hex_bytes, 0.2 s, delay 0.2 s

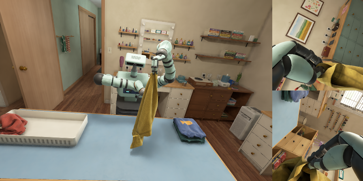R 159 440 736, 7 46 -89, 100 -6 5, 0, tips 13 34 106, 20 40 105, 6 41 107. L 125 170 644, 4 88 -47, 52 39 76, 0, tips 15 -42 100, 19 -50 106, 4 -41 103. Base. Camera 1514, 5 41 91, 99 -11 0

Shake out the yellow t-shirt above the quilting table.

7C471D77C81588381BFFF8008008008008008008008008007B88727DE7D5811794FFF800800800800800800800800800800800800
